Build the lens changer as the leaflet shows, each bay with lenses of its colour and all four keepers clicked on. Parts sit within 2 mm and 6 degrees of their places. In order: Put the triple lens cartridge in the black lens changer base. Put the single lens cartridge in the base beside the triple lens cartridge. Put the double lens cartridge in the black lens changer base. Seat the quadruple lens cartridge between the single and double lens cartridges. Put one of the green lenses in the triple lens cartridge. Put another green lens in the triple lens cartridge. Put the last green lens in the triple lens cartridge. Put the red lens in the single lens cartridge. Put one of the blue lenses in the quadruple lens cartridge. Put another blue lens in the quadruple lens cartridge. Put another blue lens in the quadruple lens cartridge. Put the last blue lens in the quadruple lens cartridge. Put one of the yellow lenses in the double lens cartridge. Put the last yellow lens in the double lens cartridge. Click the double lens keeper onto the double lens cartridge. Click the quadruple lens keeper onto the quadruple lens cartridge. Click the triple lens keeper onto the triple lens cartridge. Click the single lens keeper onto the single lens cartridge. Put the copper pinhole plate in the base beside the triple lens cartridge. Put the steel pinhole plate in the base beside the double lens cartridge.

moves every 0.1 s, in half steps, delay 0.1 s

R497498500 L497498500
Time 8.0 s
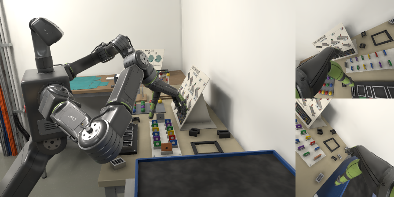C518 R510585472500600500593500536096t515488623i521606624m504606625r487607622l472604602e463575401 L492577551500600500406500465096t515512623i521394624m504394625r487393622l472396602e438545612

Rm500498500
Ri498500500m500481499r500489501l500498501
Ri496500500m500456485r500458494l502476507
Ri495500500m502445462r502437467l506446496
Rm502460456r503450448l507439468
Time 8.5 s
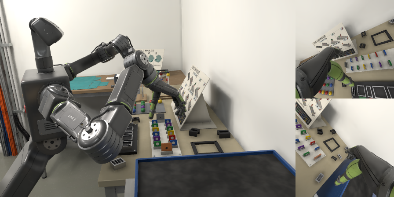C518 R510585472500600500593500536085t515488623i518605624m504572617r487576620l473589608e463575401 L492577551500600500406500465096t515512623i521394624m504394625r487393622l472396602e438545612

Ri498500500l505462455
Rl501489465
Rm500499494l500500486
Rt500501500i500499500m500500495r500501495l500501494
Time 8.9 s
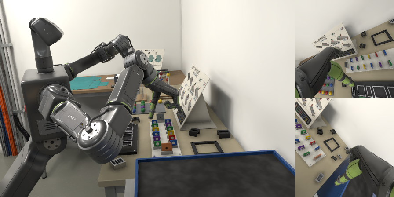C518 R510585472500600500593500536071t515488623i515605624m506543579r490539571l478538564e463575401 L492577551500600500406500465096t515512623i521394624m504394625r487393622l472396602e438545612

R508502503500506500500t500512501i500489501
R525510504504518501500t500514501i500487501
R540516503507528500500t500515501i500485501
R548522504507532500500t500513500i500487500
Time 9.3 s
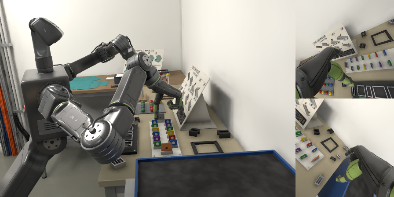C518 R515588472499600503597500525050t515502624i516591625m506544574r490540566l478539560e466577403 L492577551500600500406500465096t515512623i521394624m504394625r487393622l472396602e438545612

R550524503507534500500t500506500i500493500r500500499l500500499
R549522502507534500500t501519499i501482499m501500498r500500497l501501498 L496498502
R548522504506534499500t500506500i500494500m501500500r500500499l501500500
R549522505507534498500t501516498i501485498m500500498r500500498l500501498
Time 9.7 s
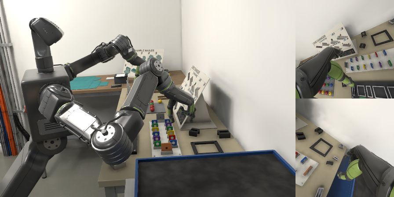C518 R526593473499600508600501502029t516516624i516576625m506544573r490540565l479539559e470580407 L492577551500600500406500465096t515512623i521394624m504394625r487393622l472396602e438545612

R548522504507534498500t499494500i499508500m500500501r500500502l500500501
R549522502507536498500
R549522502507536498500t499490501
R548522504508534496500
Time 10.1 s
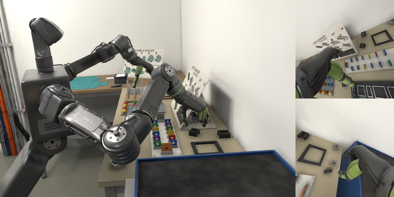C518 R539599474503599514596501472035t515513624i515582625m506544574r490540566l479539559e476585416 L492577551500600500406500465096t515512623i521394624m504394625r487393622l472396602e438545612

R548522504506534495500
R549524505505534496500
R548522504506534495500
R548522504506534495500e520498530
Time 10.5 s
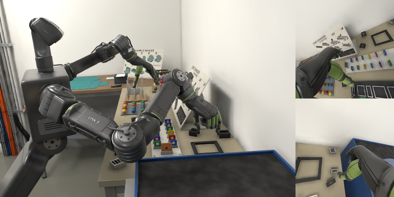C518 R549604475509598517587501451037t515511625i515582625m506544574r490540566l479539560e479587421 L492577551500600500406500465096t515512623i521394624m504394625r487393622l472396602e438545612

R546522505506534495500e521490531
R546522505505534494500e521486531
R546522505505534494500e523482535
R549522505505534494500e523488543
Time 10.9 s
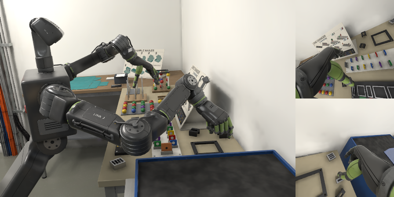C518 R561610476517597518571500430037t515511625i515582625m506544574r490540566l479539560e484586428 L492577551500600500406500465096t515512623i521394624m504394625r487393622l472396602e438545612

R549522505504534491500e522488544
R546524505503536492500e524482551
R544524506503534492500e525482557
R542528504503534492500e519482557
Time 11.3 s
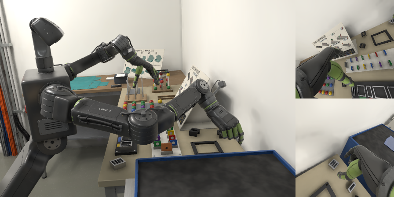C518 R574616477528595515547500412037t515511625i515582625m506544574r490540566l479539560e490581441 L492577551500600500406500465096t515512623i521394624m504394625r487393622l472396602e438545612

R534536505503534492500e515490559
R522542504502532491500e512500557
R509544502500524493500
R502538501
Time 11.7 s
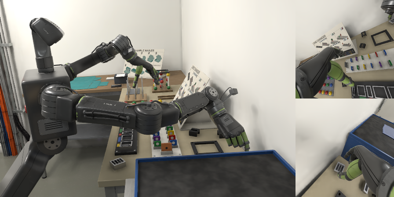C518 R580626477536593509525500403037t515511625i515582625m506544574r490540566l479539560e493581452 L492577551500600500406500465096t515512623i521394624m504394625r487393622l472396602e438545612

R497530500
R497520500
R496510502
hold
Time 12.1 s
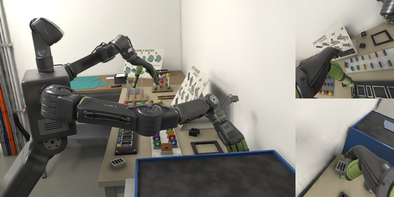C518 R580631477536593509525500403037t515511625i515582625m506544574r490540566l479539560e493583453 L492577551500600500406500465096t515512623i521394624m504394625r487393622l472396602e438545612

hold
hold
hold
hold
R497496500
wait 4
R494494501
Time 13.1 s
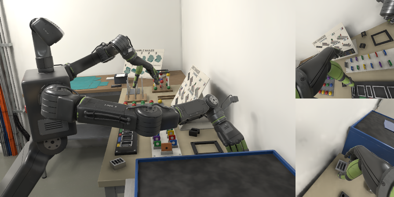C518 R580631477536593509525500403037t515511625i515582625m506544574r490540566l479539560e493583453 L492577551500600500406500465096t515512623i521394624m504394625r487393622l472396602e438545612

hold
R496494502
hold
hold
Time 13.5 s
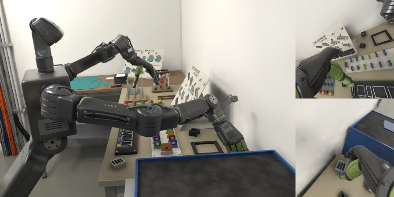C518 R580631477536593509525500403037t515511625i515582625m506544574r490540566l479539560e493583453 L492577551500600500406500465096t515512623i521394624m504394625r487393622l472396602e438545612

hold
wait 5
R500512500
R503526500
R500528500
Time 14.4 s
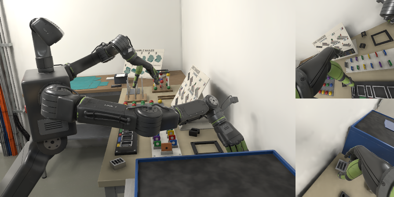C518 R581634477536593509525500403037t515511625i515582625m506544574r490540566l479539560e493584454 L492577551500600500406500465096t515512623i521394624m504394625r487393622l472396602e438545612

R497522500
R497510500
hold
hold
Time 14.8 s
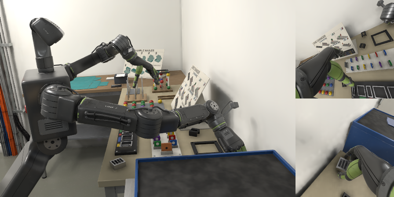C518 R581637477536593509525500403037t515511625i515582625m506544574r490540566l479539560e492586455 L492577551500600500406500465096t515512623i521394624m504394625r487393622l472396602e438545612

R499498502t500506500i500495500
hold
Ri500495500
Rt500504500i500495500
Rt500504500
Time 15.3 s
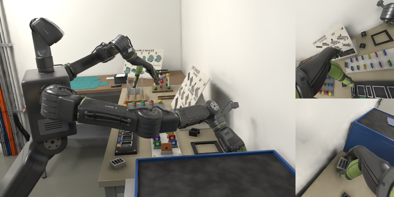C518 R581638477536593509525500403029t515516625i515577625m506544574r490540566l479539560e493586455 L492577551500600500406500465096t515512623i521394624m504394625r487393622l472396602e438545612

Rt500504500i500496500
Ri500498500
R497494500t501511498i501490498m500500498r500500498l500500498
R497476500t501519496i502482496m500500497r500500497
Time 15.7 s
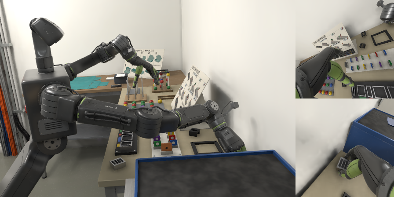C518 R581637477536593509525500403025t515519625i515574625m507544574r490540566l479539559e493586455 L492577551500600500406500465096t515512623i521394624m504394625r487393622l472396602e438545612

R496450502t502521495i503479495m500500497l501500497
R496422502t502522495i503478495m500500497r500500497
R494404501m500500497r500500497l501501497
R492396501m500500497r500500497
